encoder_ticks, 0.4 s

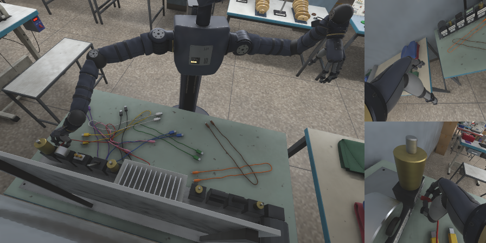R joints 74 73 -94 65 -133 62 -54, 525 -723 27, 39 -12 -91, -28 -96 1, 0, tips 16 35 105, 19 56 107, 7 45 63, -11 43 55, -22 42 50. L joints -6 84 62 107 91 -109 12, 352 498 376, 0 0 -100, -100 0 0, 96, tips 15 12 123, 21 -106 124, 4 -106 125, -13 -107 122, -28 -104 102. Torso joints 656. Base. Camera 954 -178 862, -57 8 -82, 6 100 5
2888,2877,975,2789,538,2754,1433,0,16,35,105,19,56,107,7,45,63,-11,43,55,-22,42,50,1977,2999,2749,3269,3082,811,2187,96,15,12,123,21,-106,124,4,-106,125,-13,-107,122,-28,-104,102,656,0,0,2048

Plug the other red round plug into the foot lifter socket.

2881,2871,975,2784,519,2731,1454,0,21,53,96,22,41,97,7,45,62,-11,43,55,-22,42,50,1975,3002,2745,3267,3083,815,2188,96,15,12,123,21,-106,124,4,-106,125,-13,-107,122,-28,-104,102,656,0,0,2048
